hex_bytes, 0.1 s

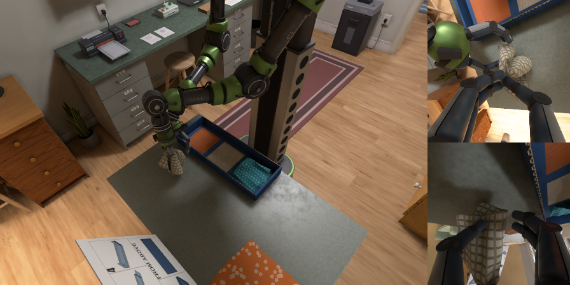R -206 871 678, 22 74 -63, 96 -6 27, 44, tips 0 -31 146, 12 30 147, -12 30 147. L -229 772 636, -12 94 32, 35 35 -87, 0, tips 0 15 144, 12 1 145, -12 1 146. Base. Camera 950, -5 77 64, 100 7 0

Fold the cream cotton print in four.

800800800800800800BA980081E8048007E38008007E8800800800800800800800FFF800800800800800800800800800800800800
